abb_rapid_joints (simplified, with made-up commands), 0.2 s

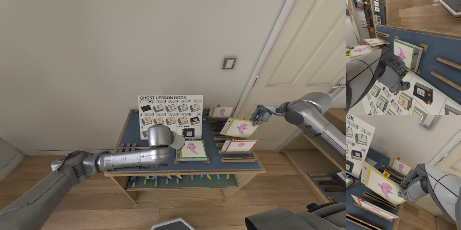R joints -13 65 23 126 63 -75 35, 475 -538 1020, 3 18 -98, 98 -18 0, 0, tips 17 41 134, 25 57 136, 6 57 135, -12 55 131. L joints 51 22 -72 123 26 -80 -34, 516 -97 936, 76 4 -65, 33 83 44, 36, tips 14 -24 134, 26 -76 135, 7 -77 136, -11 -43 71. Torso joints 758. Base. Head -12 41. Camera 136 -20 1464, 73 -15 -66, -20 -98 0
T_ROB_R: MoveAbsJ [-13.1,64.9,23.3,125.8,63.3,-74.7,34.7], v10, fine, tool0;
T_ROB_R: g_MoveTo 0.0;
T_ROB_R: Set_thumb [17.1,41.5,134.0];
T_ROB_R: Set_index [25.1,57.3,135.7];
T_ROB_R: Set_middle [6.0,56.8,134.5];
T_ROB_R: Set_ring [-11.6,55.5,131.0];
T_ROB_L: MoveAbsJ [51.3,21.7,-71.6,123.5,26.5,-80.3,-34.0], v10, fine, tool0;
T_ROB_L: g_MoveTo 36.1;
T_ROB_L: Set_thumb [14.2,-24.3,134.4];
T_ROB_L: Set_index [26.1,-76.4,135.3];
T_ROB_L: Set_middle [7.2,-76.8,135.5];
T_ROB_L: Set_ring [-10.8,-43.5,70.9];
Set_torso [758.4];
Set_base [0.0,0.0,0.0];
Set_head [-11.8,41.5];

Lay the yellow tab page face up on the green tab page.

T_ROB_R: MoveAbsJ [-12.9,65.1,25.9,125.0,67.5,-75.1,34.4], v80, fine, tool0;
T_ROB_R: Set_thumb [18.1,65.6,124.0];
T_ROB_R: Set_index [21.8,42.6,129.4];
T_ROB_R: Set_middle [5.6,51.4,131.9];
T_ROB_R: Set_ring [-11.5,52.4,129.6];
T_ROB_L: MoveAbsJ [52.2,22.8,-75.8,125.1,20.2,-80.5,-37.1], v100, fine, tool0;
T_ROB_L: Set_thumb [14.8,-24.6,134.7];
T_ROB_L: Set_ring [-10.7,-43.3,70.8];
